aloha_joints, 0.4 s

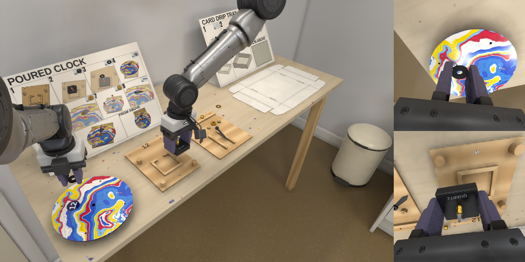R joints -25 15 -60 84 -15 -54 77, -10 -40 76, 2 9 -100, 15 98 9, 55. L joints -24 30 -38 95 8 -58 0, 118 232 93, 0 0 -100, -68 -73 0, 23. Torso joints 742. Base. Camera -399 448 624, 43 -65 -63, -83 -56 1
[-0.418, 0.530, -0.672, 1.659, 0.134, -1.008, 0.005, 0.25, -0.436, 0.265, -1.045, 1.462, -0.270, -0.943, 1.339, 0.59, 0.742, 0.000, 0.000, 0.000]

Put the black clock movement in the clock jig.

[-0.418, 0.531, -0.672, 1.659, 0.135, -1.008, 0.005, 0.00, -0.408, 0.109, -1.014, 1.326, -0.337, -1.044, 1.385, 0.48, 0.742, 0.000, 0.000, 0.000]
